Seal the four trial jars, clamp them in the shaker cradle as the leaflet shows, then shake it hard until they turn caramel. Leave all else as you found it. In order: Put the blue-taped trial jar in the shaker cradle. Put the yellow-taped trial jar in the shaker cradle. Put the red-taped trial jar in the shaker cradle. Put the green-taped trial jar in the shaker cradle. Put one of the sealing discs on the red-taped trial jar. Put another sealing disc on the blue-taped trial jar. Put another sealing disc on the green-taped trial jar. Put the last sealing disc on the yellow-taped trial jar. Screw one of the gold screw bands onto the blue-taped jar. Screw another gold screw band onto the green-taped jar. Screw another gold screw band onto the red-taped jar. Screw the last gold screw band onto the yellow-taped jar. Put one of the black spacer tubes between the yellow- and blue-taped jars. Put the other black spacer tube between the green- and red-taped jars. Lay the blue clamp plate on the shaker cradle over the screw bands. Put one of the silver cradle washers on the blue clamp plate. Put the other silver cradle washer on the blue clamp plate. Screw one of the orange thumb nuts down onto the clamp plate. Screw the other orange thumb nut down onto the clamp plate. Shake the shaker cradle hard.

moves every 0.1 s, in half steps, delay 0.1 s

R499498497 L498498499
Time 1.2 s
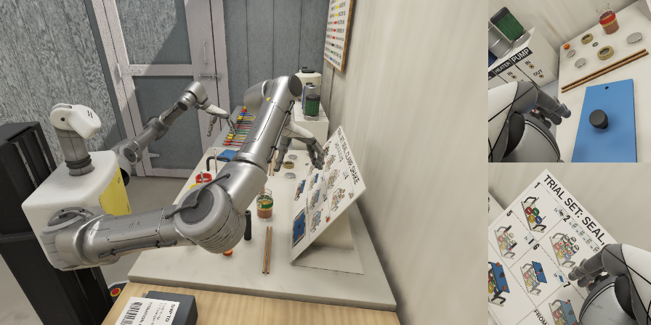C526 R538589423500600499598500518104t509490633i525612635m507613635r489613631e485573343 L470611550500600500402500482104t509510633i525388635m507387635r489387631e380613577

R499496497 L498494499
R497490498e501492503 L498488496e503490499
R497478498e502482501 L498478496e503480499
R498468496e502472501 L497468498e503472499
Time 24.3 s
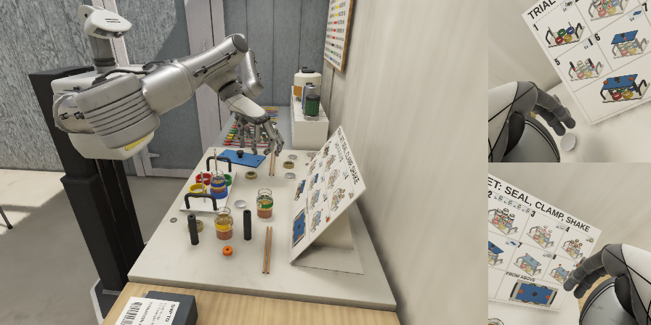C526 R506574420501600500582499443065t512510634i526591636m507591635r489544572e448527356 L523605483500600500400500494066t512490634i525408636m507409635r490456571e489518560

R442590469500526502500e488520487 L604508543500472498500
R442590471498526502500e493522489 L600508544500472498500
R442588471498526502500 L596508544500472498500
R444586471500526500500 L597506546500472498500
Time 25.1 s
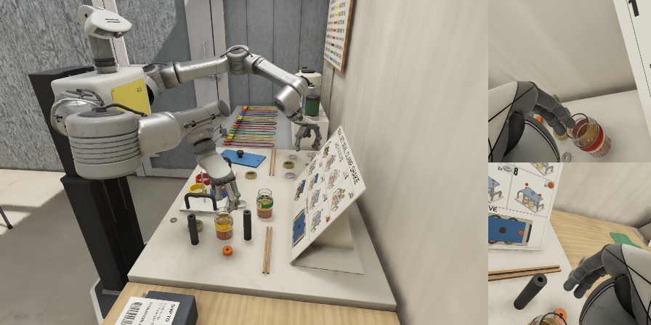C526 R485610407500600500556500417065t512510634i526591636m507591635r489544572e443538350 L566609501499600499411499455066t512490634i525408636m507409635r489456571e493529557

R494504501498502500500 L547510518502486498500
L519504506
R498496502500500500500 L502500500500498496500
hold
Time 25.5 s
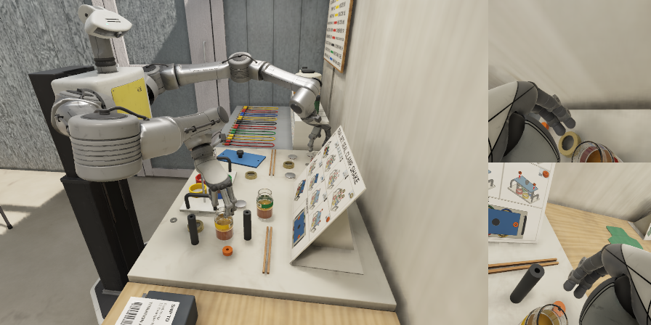C526 R483613407500600500554500416065t512510634i526591636m507591635r489544572e444539350 L578611506499600500416499446066t512490634i525408636m507409635r489456571e494535550

hold
hold
hold
R499498504 L496498500
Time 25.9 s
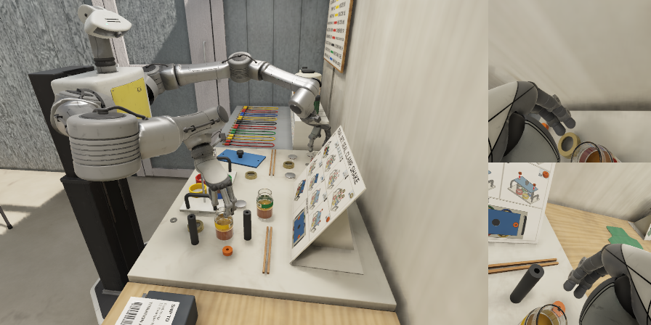C526 R483612407500600500554500416065t512510634i526591636m507591635r489544572e443538350 L578611506501600500416500446066t512490634i525408636m507409635r489456571e494535550

hold
hold
hold
R497510504t501503500i500497500m500497500
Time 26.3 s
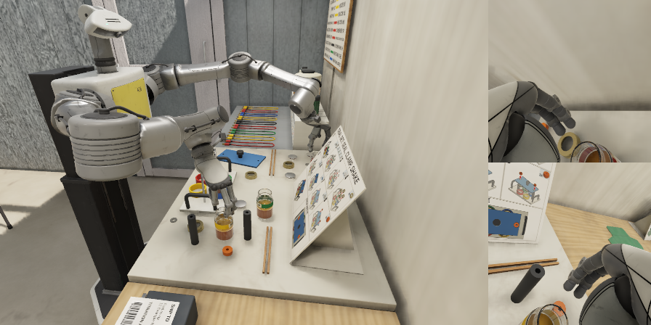C526 R483612407500600500554500416065t512510634i526591636m507591635r489544572e444538350 L577611505501600500416501446066t512490634i525408636m507409635r489456571e494535550

R497524506t501505500i500495500m500495500
R499530506t501505500m500495500
R499526504t501505500i500495500m500495500
R499520504t501504500i500495500m500495500
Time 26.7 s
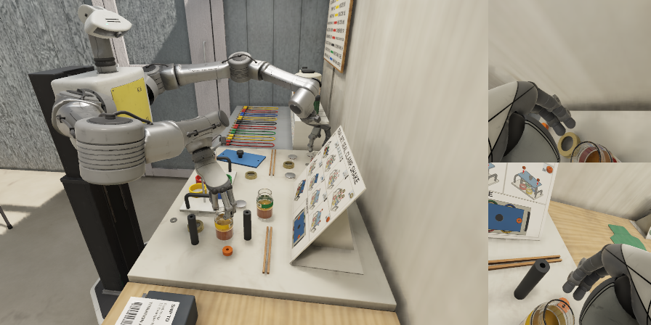C526 R483616408500600500554500416057t513514634i526587636m507587635r489544572e445541351 L577611505501600500416501446066t512490634i525408636m507409635r489456571e494535550

R496512502t501504500i500495500m500495500
R498506502t501504500i500495500m500495500
Rt501504500i500495500m500495500
Ri500495500m500495500
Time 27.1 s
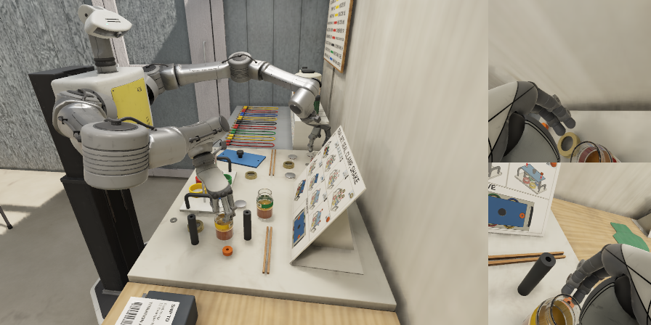C526 R483620408500600500554500416046t513519634i526581636m507581635r489544572e446543352 L577611505501600500416501446066t512490634i525408636m507409635r489456571e494535550

Rt501503500i500494500m500495500
Rt500499500i500499500m500499500
Rt501512498i499495499m500495498r500500498
Rt502526494i499489497m499489496r500500497
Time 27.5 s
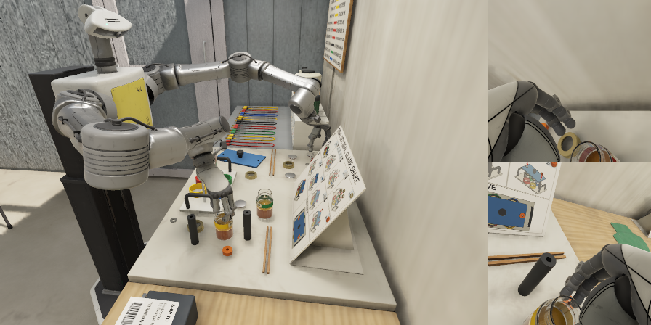C526 R483620408500600500554500416041t514520634i526577636m507577636r489544572e446543352 L577611505501600500416501446066t512490634i525408636m507409635r489456571e494535550

R496494500t503535490i498484495m499485494r500500497
R496470502t503532490i498483495m499485494r500500497
R497440504t503533490i498481495m500483494r500500497
R494410515t503533490r500500497e504426514
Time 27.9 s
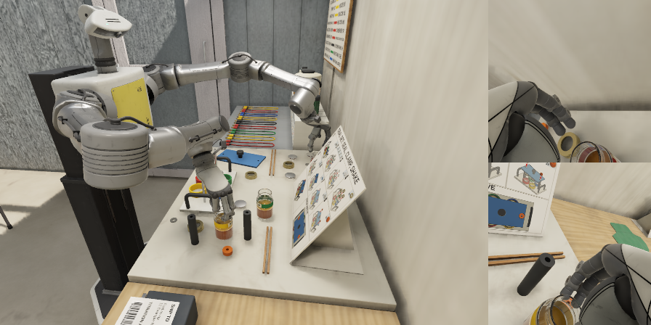C526 R483618408500600500554500416037t514523634i526577635m506576635r489544568e445542351 L577611505501600500416500446066t512490634i525408636m507409635r489456571e494535550

R487394526t503533489r500500497e507390527
R479392541500502500500t503534489i497482495r500500497e514380545
R471400554500504502500t503534489r500501497e515382555
R462410567498506502500t503534489r500501497e525388571
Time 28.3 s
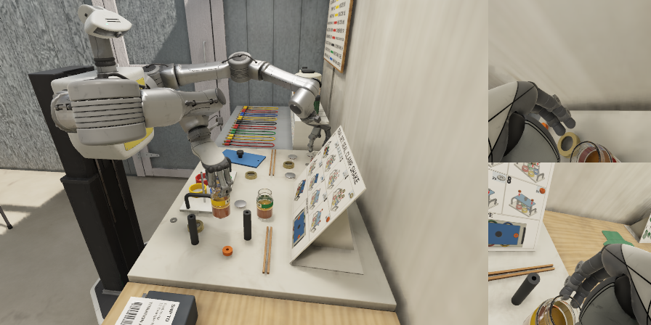C526 R481601411500600500554500416037t514523634i526576635m507576635r490544565e446523356 L577611505501600500416501446066t512490634i525408636m507409635r489456571e494535550

R455420578498506502500t503534489e527392587
R451434589500506502500t503534489r500501498e529400599
R449446595500506502500t503534489e530416607
R446460598500506502500t503534489r499501499e536444610
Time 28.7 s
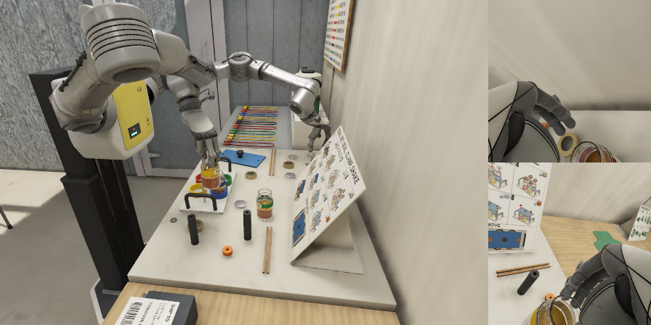C526 R472582428500600500550500414037t514523634i525576635m507576635r489545561e451500372 L577611505500600500416500446066t512490634i525408636m507409635r489456571e494535550

R444476600500506502500t503534489r499501499e535452619
R444498600500506502500t503534489m499484495e533458633
R446520600500506502500t503534489e537482636
R452552587t503534489e548520625
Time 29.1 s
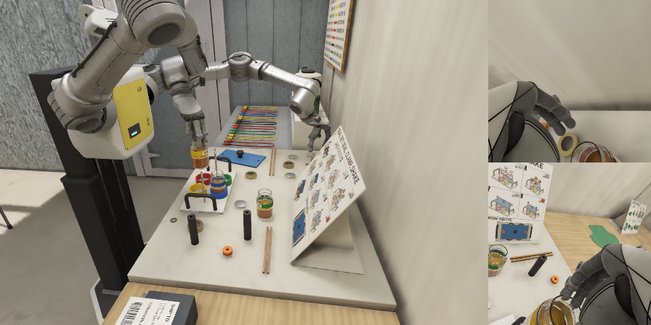C526 R462577445500600500547499412037t514523634i525576635m507576635r489546560e458488398 L577611505500600500416500446066t512490634i525408636m507409635r489456571e494535550

R462578567502504502500t502534489e552550612
R473598546t502534489e552568594
R483600526t502534489e543574571
R490586513t502534489
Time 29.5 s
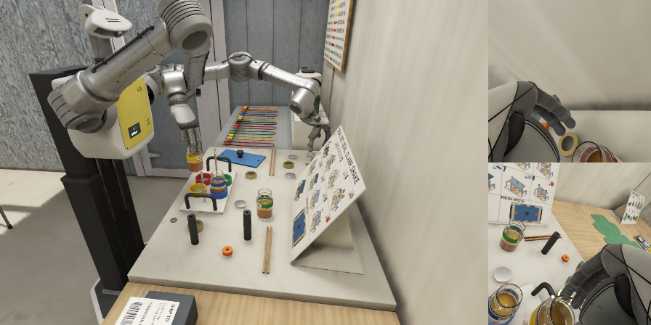C526 R454589462500600499544499410037t514523634i525576635m506575635r488546560e467495424 L577611506501600500416500446066t512490634i525408636m507409635r489456571e494535550

R495564507t502534489
R496532502t502534489
R496510499500500500500t502534489
Rt502534489
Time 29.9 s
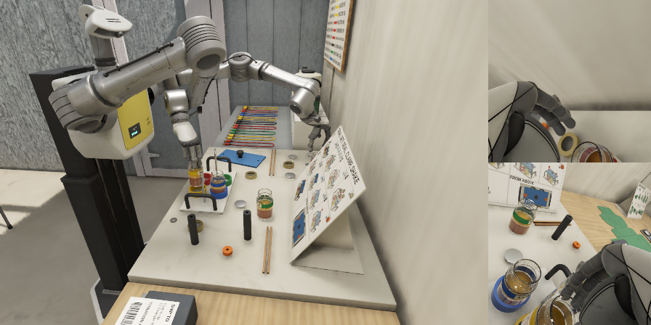C526 R453607465499600500544500410037t514523634i525576635m506575635r488546560e473506432 L577611506501600500416500446066t512490634i525408636m507409635r489456571e494535550

Rt502534489
Rt502534489
Rt502534489
Rt502534489
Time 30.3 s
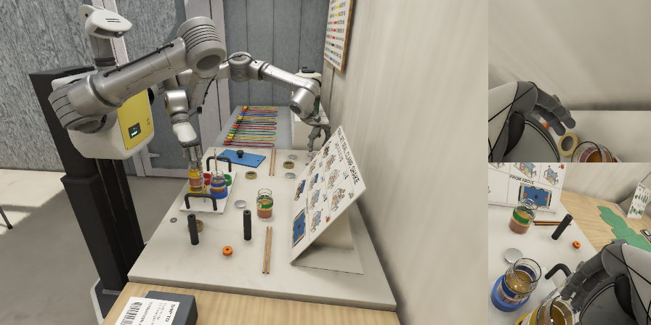C526 R452607465499600500544500410037t514523634i525576635m506575635r488546560e473506432 L577611506501600500416500446066t512490634i525408636m507409635r489456571e494535550

R498498496t501534489
Rt501534489
Rt501534489
Rt501534489
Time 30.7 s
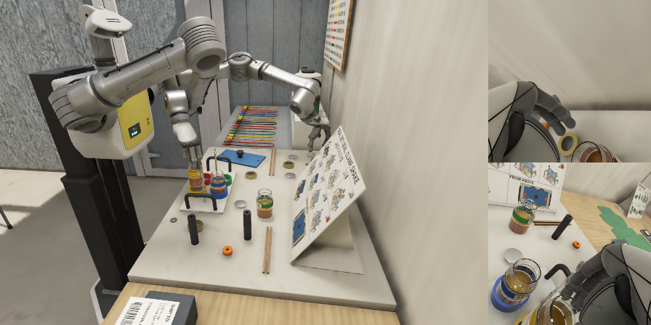C526 R453607464499600500544500410037t514523634i525576635m506575635r488546560e473506432 L577611506501600500416500446066t512490634i525408636m507409635r489456571e494535550

Rt501534489
R496502499500502500500t501534489
R498514498500506500500t501534489
R498520498500514500500t501534489
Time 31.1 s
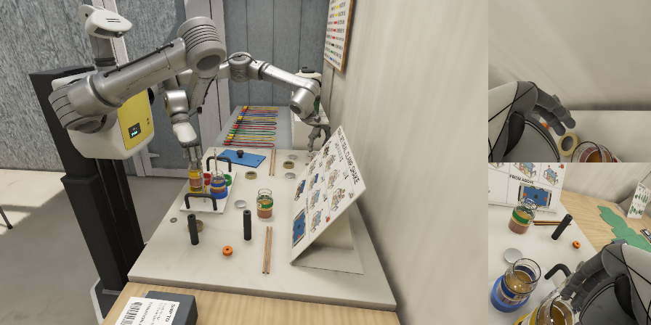C526 R452607464499600500543500410037t514523634i525576635m506575635r488546560e473506432 L577611506501600500416500446066t512490634i525408636m507409635r489456571e494535550

R500520498500526498500t501534489 L498498498
R500518498500536498500t501534489
R498516498500538500500t501534489
R498520498502536500500t500534489
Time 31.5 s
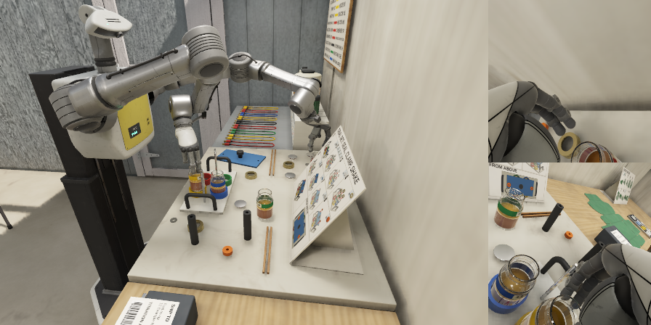C526 R453612464500600499527499404037t514523634i525576635m506575635r488546560e475512432 L577611506501600500416500446066t512490634i525408636m507409635r489456571e494535550

R498530498502534500500t500534489i499483496
R498530496500526500500t500534489
Rt500534489
Rt500533489i497482495m500484494
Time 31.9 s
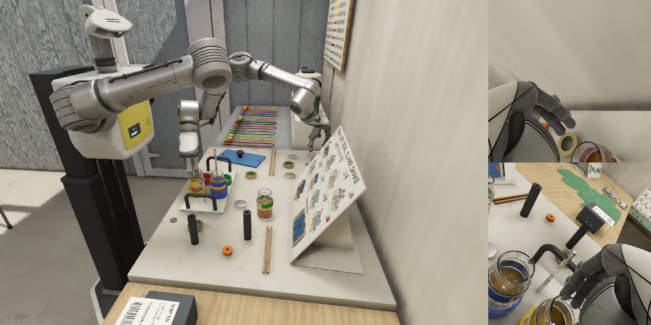C526 R453617464500600500504500400036t514523634i526577635m506576635r488546560e477518431 L577611506501600500416500446066t512490634i525408636m507409635r489456571e494535550

Rt500533489
Rt500533489
Rt499517496i499491498m500492497 L498506496t501496500i500503500m500504500
Rt500500501i501500500m499500500 L497518494t501494500i500504500m500505500
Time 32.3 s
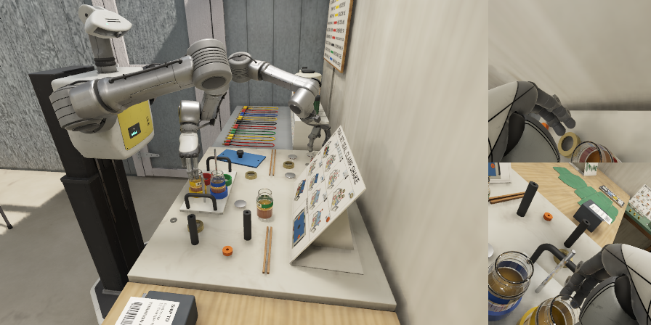C526 R452617464500600500503500400036t514523634i526577635m507576635r488546560e477518430 L577611506501600500416500446066t512490634i525408636m507409635r489456571e494535550

R498502500t500499500i501501500m500501500 L497528494i500504500m500505500
Ri500501500 L498532496t501495500i500505500m500505500
R498486500t500500499i500501500m500501500 L498526496t501496500i500505500m500505500
R498458498m500501500 L498516498i500505500m500505500
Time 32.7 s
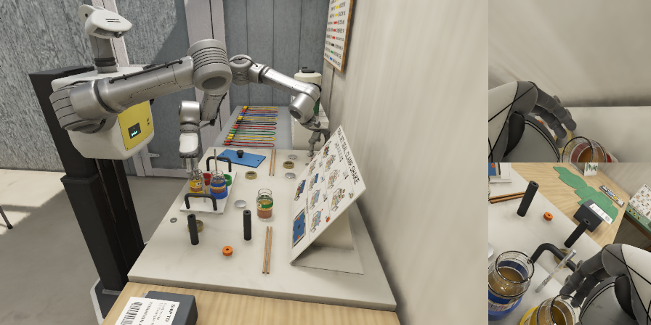C526 R453617464500600500503500400040t514521634i527578636m506577635r488546560e477519430 L577616505500600500416500446056t513485634i525412636m507414635r489456571e495538549

R504434485500498500500t499496500i500505500m500505500r500500501 L496508499t500497501i500505500m500505500
R514424464500494500500t499494500i499507500m500508500r500498505e476434438 Lt501497501i500505500m500505500
R527432438500490500500t499492500i499509500m500510500r501497507 Lt501496500i500506500m500505500
R538452417500486500500t499495500r501497507 Lt501495500i500506500m500501500
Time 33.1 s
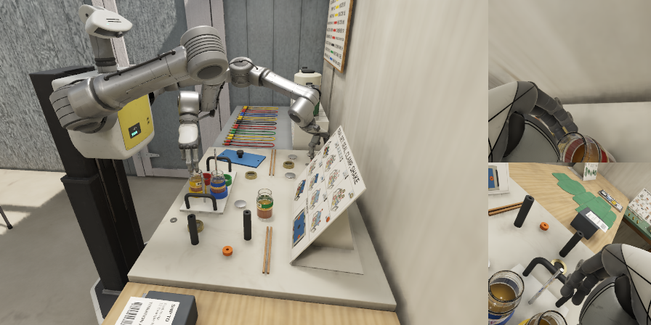C526 R454606461500600500505500400048t513518634i527583636m507582636r489546561e474509424 L577620505501600500416500446044t513480634i525419636m507420635r489456571e495540548

R545470406500484500500r500499506 Lt500499500i500506500
R546480401500484500500r500500504 Lt501493499i500503499m500504499
R544484404498484500500 Lt502480495i499509497m499511496r500500497
R542486404498484498500r500500502e449484398 Lt503467490i498515496m499516495
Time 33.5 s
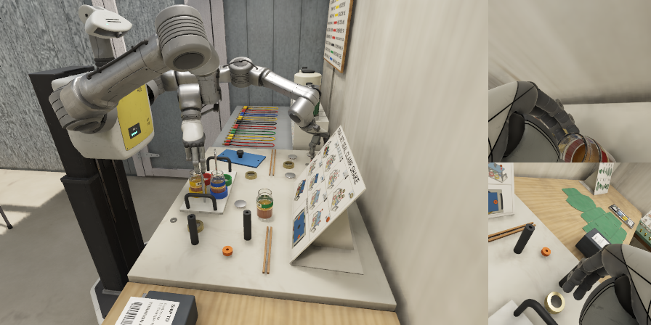C526 R463598443499600501516501401060t512513634i526588636m507589636r489543570e467502400 L578620505501600500416501446041t514479634i526423636m507422635r489456571e495540548

R544486402498484498500r500500501e441486399 L492486501t503466489i498517495m499516494r500500497
R546484401498484498500e435490399 L486466500t503466489i498518495m500517494r500500497
R546484400498484498500e429496404 L463450495500498500500t503467489r500500497
R544484400498484498500e426500410 L432444488500494500500t503467489r500500497
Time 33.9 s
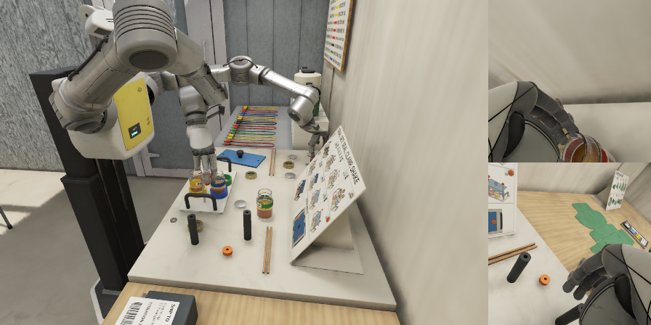C526 R472596425499600501526501403060t512513634i526588636m507589636r489543571e454499378 L577618505501600500416500446037t514476634i525423635m506423635r489456568e495538549

R544484400498484498500e425504419 L408446489500492500500t503467489r500500497
R546484401500484498500e426508427 L400450488500492502500t503467489r500499497
R550486403500482498500e430512436 L398456487500492502500t503467489r500499497
R550488401498482498500e437514445 L395460485500494502500t503467489
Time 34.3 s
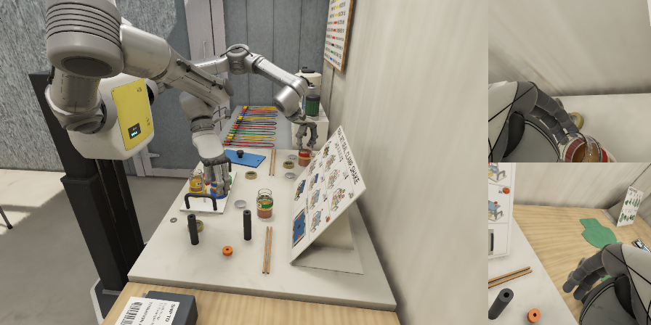C526 R483592402499600501538501408060t512513634i526588636m507589636r489543571e438499360 L560607502502600500418501442037t514476634i526423635m507423635r489456563e492526556

R550488401498484496500e442516453 L391462483500494504500t503467489r500499498
R547486405500484496500 L393462483500492504500t503467489
R540486416500486498500 L391464481500492504500t503467489r499499499
R532486432498488498500 L389466484500492502500t503467489r499499499
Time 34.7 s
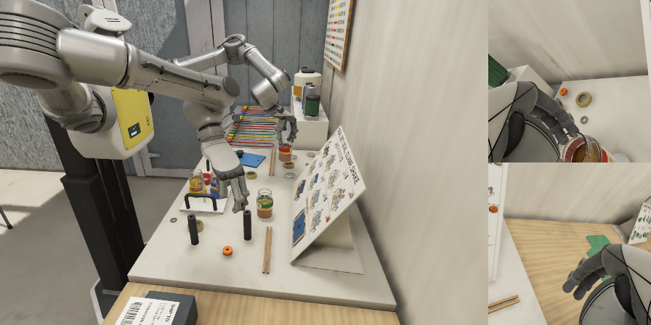C526 R494590382499600501549501413060t512513634i526588636m507589636r489543571e424502349 L538599498502600499421501438037t514476634i526423635m507423635r489454561e489517560

R521490457 L389466486500492502500t503467489
R510494483 L389468486500492502500t503467489
L389468484500492504500t503467489e493470473
R498498502 L389466484502492504500t503467489
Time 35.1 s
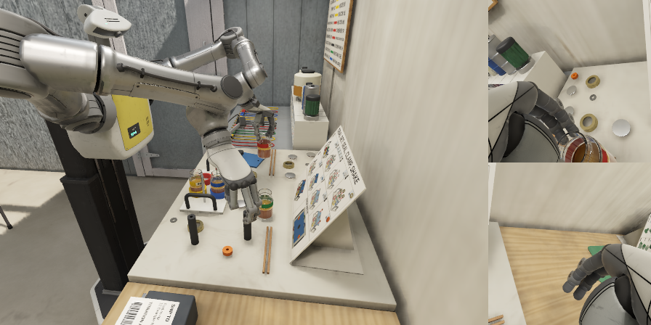C526 R498589371499600500554501416060t512513634i526588636m507589636r489543571e419504346 L519593495502600499424501435037t514476634i526423635m507423635r488454560e487510558

L389466484502492504500t503467489
L391466481500492502500t503467489e488462455
L391466483500492502500t502467489e479448446
L389466486500492502500t502467489e479452446
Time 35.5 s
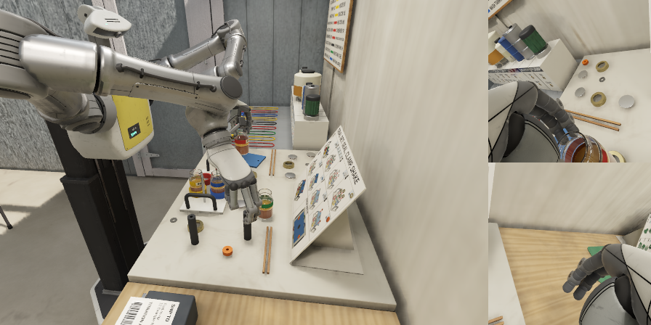C526 R498589371499600500554500416060t512513634i526588636m507589636r489543571e419504346 L494586491502600499429501430037t514476634i526423635m507423635r488454560e485503551

L387470486500492502500t502467489e476454440
L387480484500492504500t502467489e469450427
L395508485500492504500t502467489e480474418
L412548487t502467489e499514413
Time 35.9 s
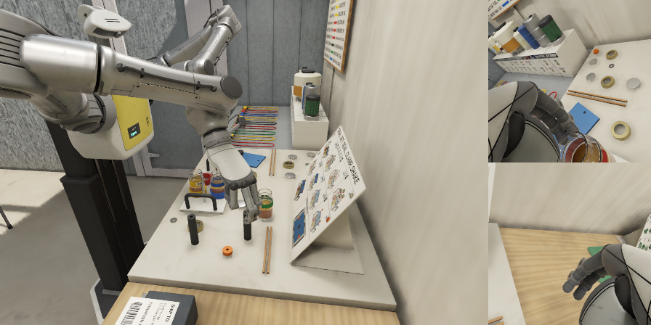C526 R498589371499600500554500416060t512513634i526588636m507589636r489543571e419504346 L474581488502600499432501427037t514476634i526423635m507423635r488454560e479491538

L436580492500496502500t502467489
L461596495t502467489
L479590497500498502500t502467489
L488576498t502467489
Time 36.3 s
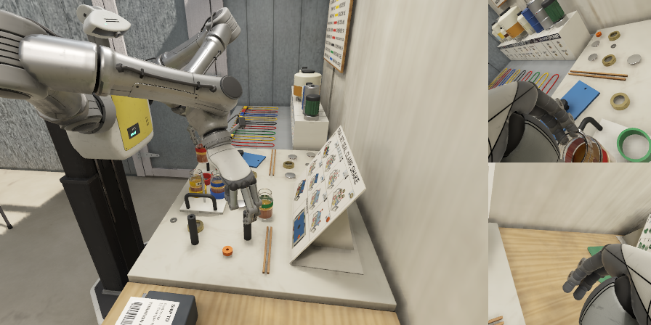C526 R498589371499600500554500416060t512513634i526588636m507589636r489543571e419504346 L457595485502600500435501424037t514476634i526423635m507423635r488453560e481498520

L492550499t502467489
L496522502t502467489
Lt502467489
L498496502t502467489
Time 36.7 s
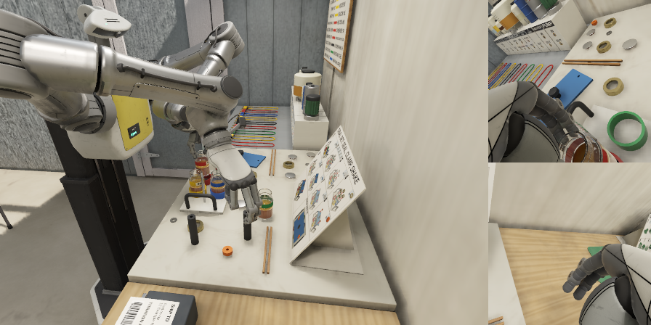C526 R498589371500600500554500416060t512513634i526588636m507589636r489543571e419504346 L456607484501600500435501424037t514476634i526423635m507423635r488453560e483508513

Lt502467489
Lt502467489
Lt502467489
R499498506 Lt502467489
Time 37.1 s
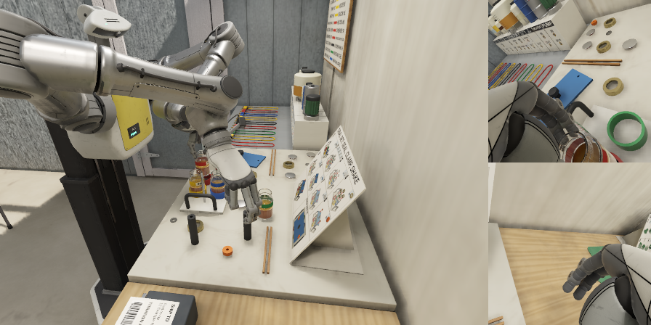C526 R498589371500600500554500416060t512513634i526588636m507589636r489543571e419504346 L456607484501600500435501424037t514476634i526423635m507423635r488453560e483507514

Lt502467489
Lt502467489
R498496502 Lt502467489
Lt502467489
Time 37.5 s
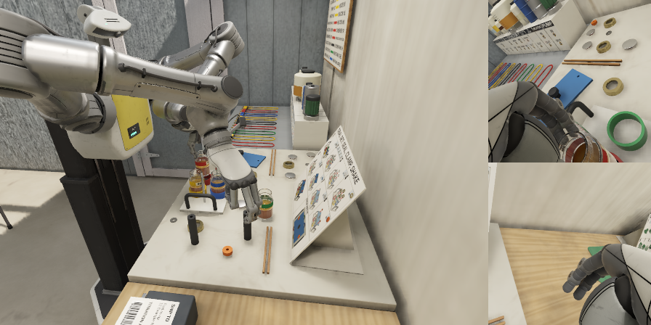C526 R499589372500600500554500416060t512513634i526588636m507589636r489543571e419504346 L456606484501600500435501424037t514476634i526423635m507423635r488453560e483507514

L496500502t502467489
L497508504500496500500t502467489
L495518507500492500500t502467489
L495520505500480500500t502467489
